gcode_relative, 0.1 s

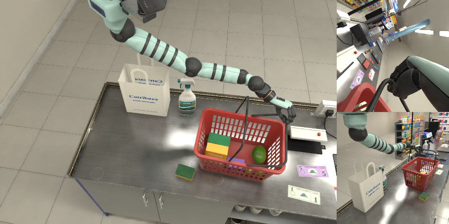R 726 394 293, 59 -24 -77, 73 57 38, 1, tips 15 39 124, 21 53 124, 5 57 125, -11 54 122, -29 54 109. Base. Camera 938 -487 1402, -47 36 -81, 65 76 -4

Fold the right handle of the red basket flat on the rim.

G91 G1 X1.5 Y1.3 Z-9.7 A-0.5 B-0.9 C0.6 S0.0
M100 (thumb) -1.0 -2.9 1.3
M100 (middle) 0.0 1.5 0.6
